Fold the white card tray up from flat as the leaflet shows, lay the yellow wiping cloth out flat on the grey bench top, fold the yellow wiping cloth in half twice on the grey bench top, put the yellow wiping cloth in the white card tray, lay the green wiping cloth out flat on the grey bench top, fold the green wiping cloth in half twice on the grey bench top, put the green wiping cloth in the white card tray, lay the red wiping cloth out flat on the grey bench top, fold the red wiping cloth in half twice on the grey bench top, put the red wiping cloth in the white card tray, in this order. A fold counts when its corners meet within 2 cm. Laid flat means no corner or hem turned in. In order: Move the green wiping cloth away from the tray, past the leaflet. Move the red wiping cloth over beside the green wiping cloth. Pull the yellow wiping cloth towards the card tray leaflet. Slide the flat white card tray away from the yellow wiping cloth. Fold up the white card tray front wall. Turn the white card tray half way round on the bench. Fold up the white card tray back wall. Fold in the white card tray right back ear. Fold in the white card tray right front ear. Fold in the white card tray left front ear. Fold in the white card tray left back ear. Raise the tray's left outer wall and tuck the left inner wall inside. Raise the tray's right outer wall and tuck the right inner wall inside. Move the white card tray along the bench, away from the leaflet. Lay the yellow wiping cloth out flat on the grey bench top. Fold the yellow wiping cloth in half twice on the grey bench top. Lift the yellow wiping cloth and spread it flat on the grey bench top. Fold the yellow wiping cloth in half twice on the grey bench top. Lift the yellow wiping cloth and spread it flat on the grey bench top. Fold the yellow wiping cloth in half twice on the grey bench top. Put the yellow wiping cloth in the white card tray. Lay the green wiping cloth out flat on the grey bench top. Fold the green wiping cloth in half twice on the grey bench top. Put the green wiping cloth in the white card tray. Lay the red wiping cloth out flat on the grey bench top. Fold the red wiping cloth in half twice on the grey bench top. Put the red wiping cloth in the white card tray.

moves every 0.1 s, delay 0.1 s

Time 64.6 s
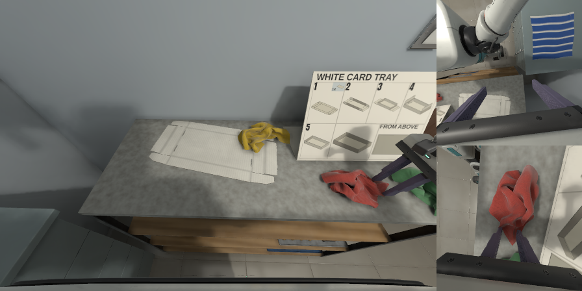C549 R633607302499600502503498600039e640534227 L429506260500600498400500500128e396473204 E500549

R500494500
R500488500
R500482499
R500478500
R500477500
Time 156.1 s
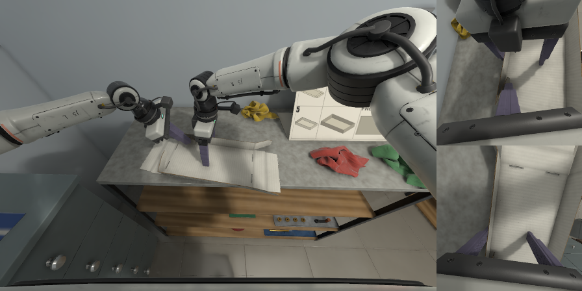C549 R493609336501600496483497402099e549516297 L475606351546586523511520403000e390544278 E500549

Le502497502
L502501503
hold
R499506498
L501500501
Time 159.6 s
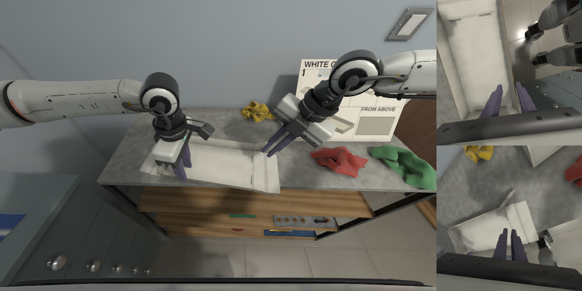C549 R542587319472595513574530440010e619509269 L479603311502600500481501402038e403531289 E500549

R512499486508489506500 L500512500
R511500485508489506495 L500513500500501500505
R510500486507490506500 L500513501500501500497
R508499487506490505500 L500512501
R505499492504494503500 L500508500
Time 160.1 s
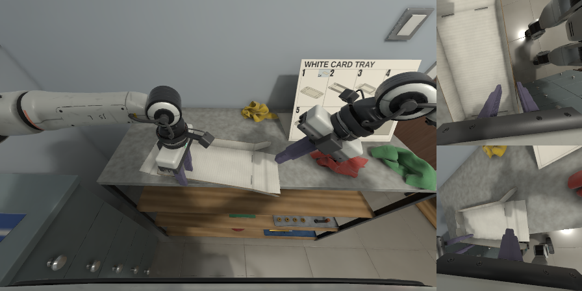C549 R548587311459589520580545461000e632519253 L479610311502600500480500402040e404534289 E500549

hold
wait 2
R500500500
hold
hold
L500500498500500500480
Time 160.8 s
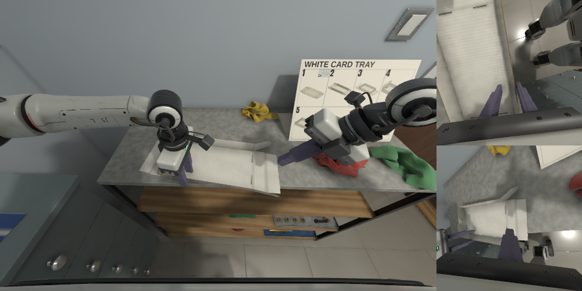C549 R549587310457588520580548465000e634522248 L479611311502600500480500402040e404535289 E500549

L499500497500500500460
L499500497
L500500498
hold
hold
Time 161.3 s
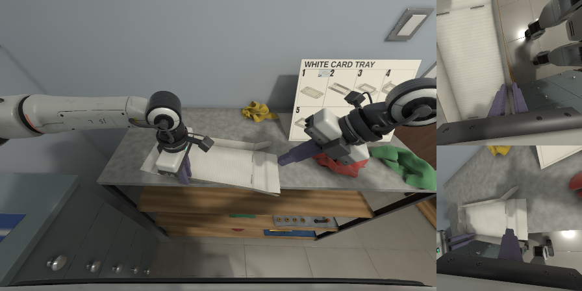C549 R549587310457588520580548465000e634522248 L479611310502600500481501402009e403535289 E500549

hold
L492502504500503500500
L485502509500506500500
L483502511499507500500
L485502511499507500500
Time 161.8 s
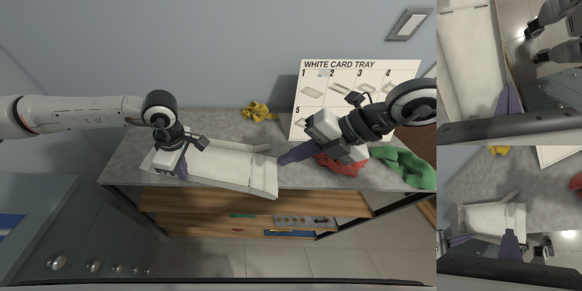C549 R549587310457588520580548465000e634522248 L476611312502600500476501403001e401535287 E500549

L487502509500507500500
L490502508500507500500
L493502506500508500500
L496502504500507500540
L498502502500504500540
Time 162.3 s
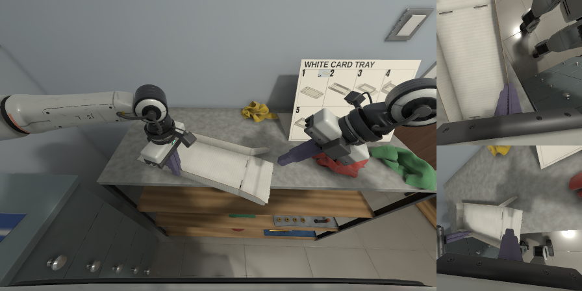C549 R549587310457588520580548465000e634522248 L471611315502600499465500406001e398535285 E500549

L499502501500502500540
L499502500500501500540
L500501500500501500540
L500500500500500500540
L500500500500500500539
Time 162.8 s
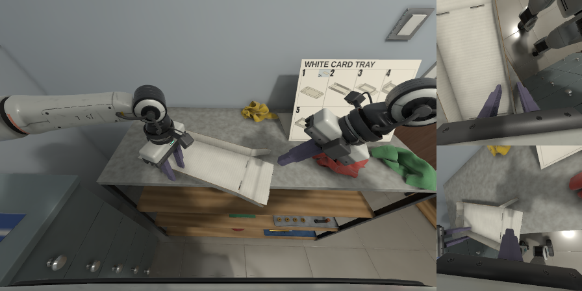C549 R549587310457588520580548464000e634522248 L470612315502600499460500408051e397535285 E500549

hold
hold
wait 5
L500499500
hold
hold
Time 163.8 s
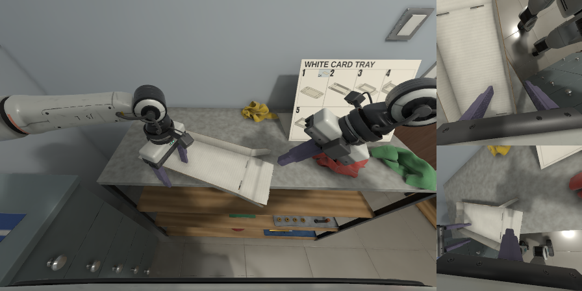C549 R549587310457588520580548465000e634522248 L470611315502600499460500408090e397535285 E500549

hold
L505501508500499500500
L508502516500498500500
L508502517500498500500
L505503512500498500500
L503506507
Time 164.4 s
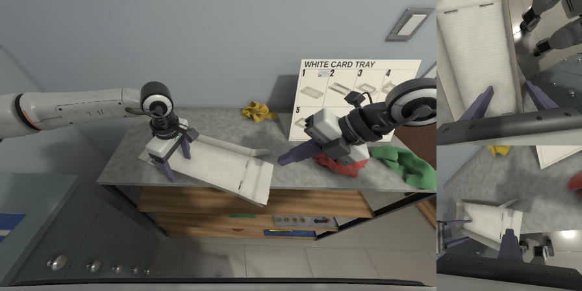C549 R549587310457588520580548464000e634522248 L473612320502600499462500408090e401535287 E500549

L502508503e503500502
Re500499499 L501509502
L501508502501500500492
hold
L500507502499500500484
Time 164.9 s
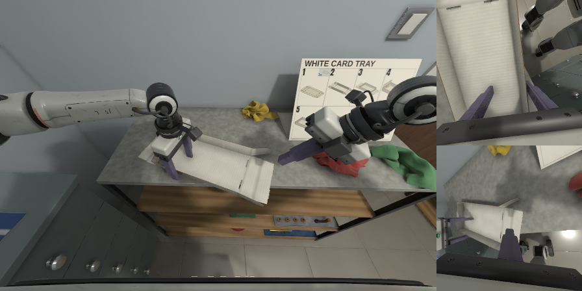C549 R549586310457588520580548465000e634521249 L474614323502600500463501407089e403535289 E500549

hold
L500507501
L499507499
hold
hold
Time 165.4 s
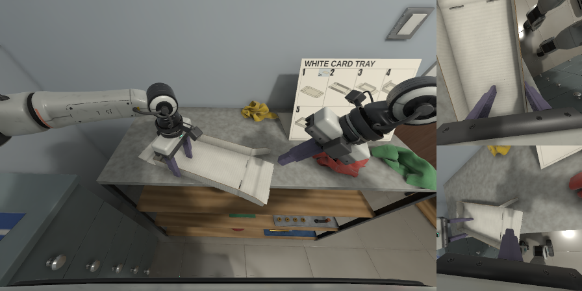C549 R549586310457588520580548465000e634521249 L474614324503600501463502407073e403535289 E500549

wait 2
R500501523500499501500
R499502544
R498504551499499500500
R498504548
R499504542501499500500e482496528
